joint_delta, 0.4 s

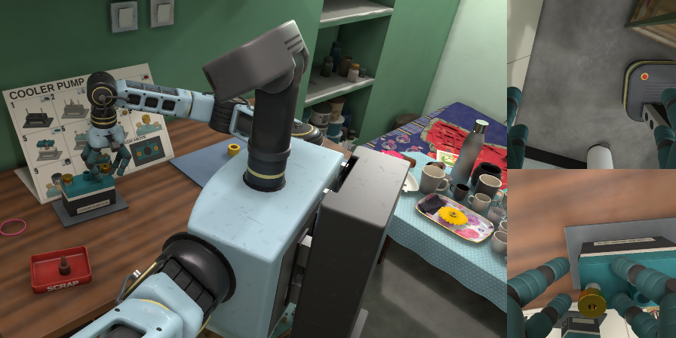R joints 77 35 -68 81 -103 102 164, 548 -188 118, 0 0 -100, 52 85 0, 34, tips 18 -25 131, 19 25 131, -19 26 131, -19 -26 131. L joints 31 119 -26 111 -64 88 -83, 337 472 221, 0 0 -100, 0 -100 0, 112, tips 19 66 131, 19 -66 131, -19 -66 131, -19 66 131. Torso joints 636. Base. Camera -160 576 811, 32 -78 -55, -89 -44 11

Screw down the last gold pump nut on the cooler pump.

R503508495506506498387501t500500500i500501500m500500500r500499500 B500500500
